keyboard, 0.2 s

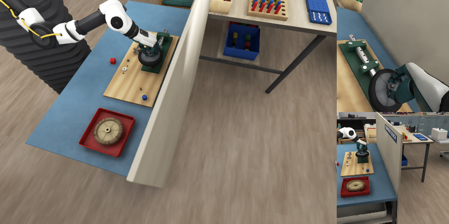R -100 541 602, 0 100 0, 99 0 15, 15, tips 14 29 124, 24 59 126, 7 61 125, -10 43 56, -22 42 50. Base. Camera 647, -2 89 45, 100 2 0

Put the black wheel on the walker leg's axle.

> f1 x14 thumb -3 -16 5 index 2 10 4 middle 1 8 3
